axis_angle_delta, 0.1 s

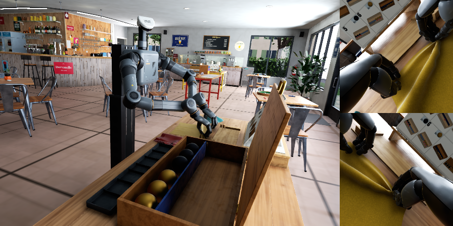R 588 -147 14, 1 0 -100, 98 19 1, 0, tips 19 48 116, 25 59 122, 6 64 122, -14 67 121. L 590 23 15, 0 0 -100, -97 23 0, 9, tips 18 -39 120, 25 -62 123, 6 -67 123, -14 -68 121. Base. Camera 848 -1445 495, -34 90 -26, 93 37 6

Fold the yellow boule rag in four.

right position: -0.4 0.0 -0.2; rotation: -0.31 0.95 -0.04 0.4; gripper: 0.1; thumb: -0.1 -0.7 0.4; index: 0.0 -0.2 0.0; middle: 0.0 -0.1 0.1; ring: 0.1 -0.6 0.0
left position: -0.2 -0.1 -0.2; rotation: 0.08 0.99 0.09 0.1; gripper: 2.4; thumb: 0.0 1.2 0.4; index: 0.1 -0.6 0.2; middle: 0.0 0.0 0.2; ring: 0.0 0.2 0.0
base: 0.0 0.0 0.0
